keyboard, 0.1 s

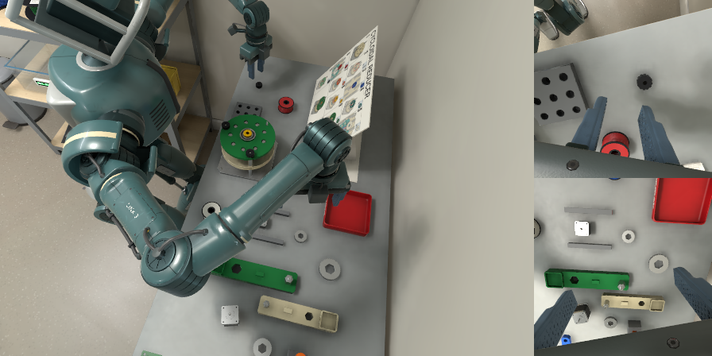R 108 620 310, -1 100 0, 100 1 6, 110. L -13 780 886, 0 100 -1, 63 1 77, 37. Base. Camera 883, 3 86 51, 100 -3 0

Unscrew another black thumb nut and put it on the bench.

L> a3 r3 s10 e4
